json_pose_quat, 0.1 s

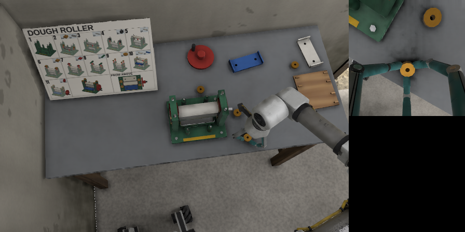R 387 -457 13, 0 0 -100, -11 -99 0, 22, tips 0 -17 197, 16 10 198, -14 8 198. Base. Camera 182 -110 1179, 30 -9 -95, -30 -95 0
{"arm": {"position": [0.387, -0.457, 0.013], "rotation": [0.000, -0.998, 0.055, -0.001], "gripper": 0.022, "thumb": [0.000, -0.017, 0.197], "index": [0.016, 0.010, 0.198], "middle": [-0.014, 0.008, 0.198]}, "base": [0.000, 0.000, 0.000]}

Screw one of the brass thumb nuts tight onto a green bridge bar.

{"arm": {"position": [0.386, -0.455, 0.036], "gripper": 0.023, "thumb": [0.000, 0.007, 0.189], "index": [-0.020, -0.012, 0.180], "middle": [0.019, -0.009, 0.182]}}
